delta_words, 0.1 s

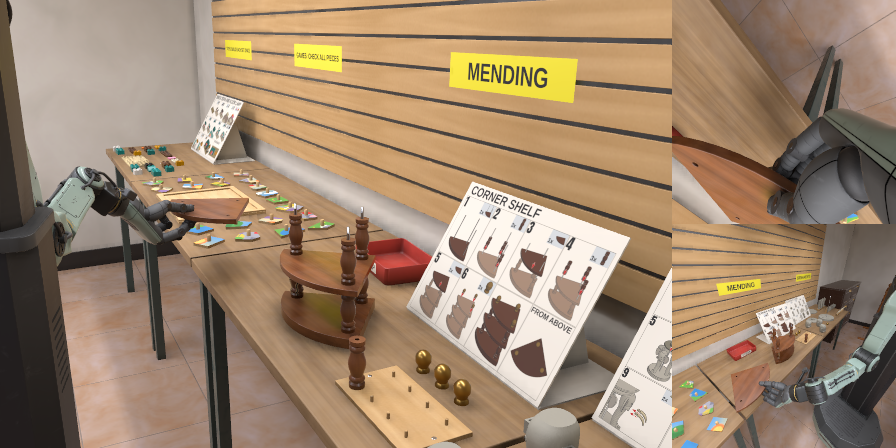R -353 427 1504, 72 -8 69, 5 100 7, 5, tips 19 43 148, 31 67 150, 9 68 149, -14 52 68. Base. Camera 576, 0 29 96, 100 0 0

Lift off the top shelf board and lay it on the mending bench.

R left 11 down 26 away 13 ccw 1 tipleft 1 close 5t508551471i493472486m497477486r500500500 B500500500
